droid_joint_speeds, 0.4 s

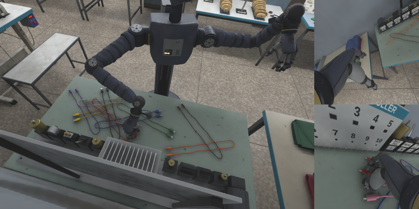R joints 80 48 -103 104 -144 74 -56, 589 -249 3, 19 17 -97, 68 -73 0, 2, tips 17 34 107, 19 56 109, 7 45 63, -10 42 56, -22 42 51. L joints -6 83 62 107 91 -109 12, 354 497 376, 0 0 -100, -100 0 0, 96, tips 15 12 123, 21 -106 124, 4 -106 125, -13 -107 122, -28 -104 102. Torso joints 657. Base. Camera 954 -179 862, -57 8 -82, 6 100 5

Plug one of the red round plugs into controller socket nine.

[0.00, 0.00, 0.00, 0.00, 0.00, 0.00, 0.00, 1.00, 0.000, -0.004, 0.002, 0.000, 0.000, 0.000, 0.000, 0.000, 0.000, 0.000, 0.000, 0.000, 0.000, 0.000, 0.000, 0.00, 0.00, 0.00, 0.00, 0.00, 0.00, 0.00, 0.00, 0.000, 0.000, 0.000, 0.000, 0.000, 0.000, 0.000, 0.000, 0.000, 0.000, 0.000, 0.000, 0.000, 0.000, 0.000, 0.000, 0.000, 0.000, 0.000]
